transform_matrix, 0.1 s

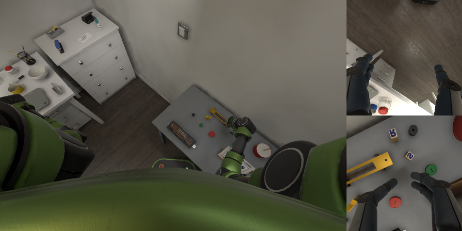R 414 -381 89, -1 -19 -98, -86 -51 11, 28, tips 0 -23 146, 12 22 147, -12 22 146. L 251 741 262, 0 0 -100, -100 0 0, 126, tips 0 75 145, 12 -74 147, -12 -74 147. Base. Camera 90 7 1029, 39 3 -92, 8 -100 0
right matrix: 0.518 -0.855 -0.013 0.414 -0.841 -0.507 -0.189 -0.381 0.155 0.109 -0.982 0.089; gripper: 0.028; thumb: 0.000 -0.023 0.146; index: 0.012 0.022 0.147; middle: -0.012 0.022 0.146
left matrix: 0.000 -1.000 -0.001 0.251 -1.000 0.000 -0.002 0.741 0.002 0.001 -1.000 0.262; gripper: 0.126; thumb: 0.000 0.075 0.145; index: 0.012 -0.074 0.147; middle: -0.012 -0.074 0.147
base: 0.000 0.000 0.000

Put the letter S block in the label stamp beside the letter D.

right matrix: 0.244 -0.969 -0.041 0.420 -0.940 -0.226 -0.257 -0.442 0.240 0.101 -0.966 0.069; thumb: 0.000 -0.024 0.146
left matrix: 0.000 -1.000 -0.001 0.251 -1.000 0.000 -0.001 0.741 0.001 0.001 -1.000 0.262
